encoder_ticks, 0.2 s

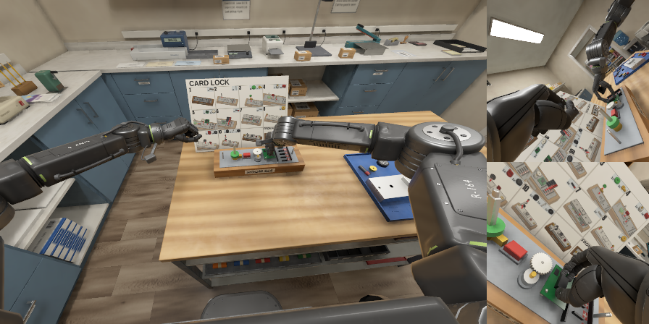R joints 88 39 -103 95 49 -59 73, 608 -153 73, 2 0 -100, 100 -1 2, 18, tips 14 24 104, 21 54 105, 6 54 105, -9 35 47, -18 35 43. L joints 81 51 -96 86 -2 31 78, 596 107 171, 29 -62 -73, -24 69 -68, 0, tips 29 -54 85, 17 -35 54, 4 -34 54, -8 -32 49, -19 -32 46. Torso joints 780. Base. Head -5 48. Camera 133 -6 549, 66 -6 -75, -9 -100 0
3046,2497,874,3135,2607,1378,2873,18,14,24,104,21,54,105,6,54,105,-9,35,47,-18,35,43,2974,2626,953,3026,2026,2400,2931,0,29,-54,85,17,-35,54,4,-34,54,-8,-32,49,-19,-32,46,780,0,0,2048,1992,2594

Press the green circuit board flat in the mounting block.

3042,2497,874,3133,2603,1381,2874,3,15,34,101,20,48,103,5,50,103,-9,35,47,-18,35,43,2974,2626,953,3026,2026,2400,2931,0,29,-55,85,17,-35,53,4,-34,54,-8,-32,50,-18,-31,46,780,0,0,2048,1992,2594
